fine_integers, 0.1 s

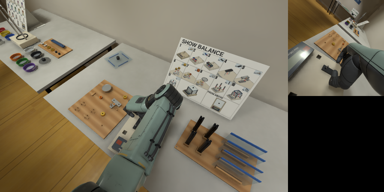R 495 343 83, 0 0 -100, -35 93 0, 18, tips 23 31 129, 23 81 131, 8 54 94, -13 49 80. Base. Camera 347 68 661, 34 50 -79, 80 -60 -3
49480,34324,8306,-5661,30853,29,1793,2257,3054,12857,2338,8143,13067,756,5372,9400,-1339,4853,7962,0,0,0

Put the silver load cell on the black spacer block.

49519,34350,9489,-5676,30889,20,1765,2264,3075,12855,2332,8128,13059,757,5268,9118,-1340,4855,7915,-7,-1,0
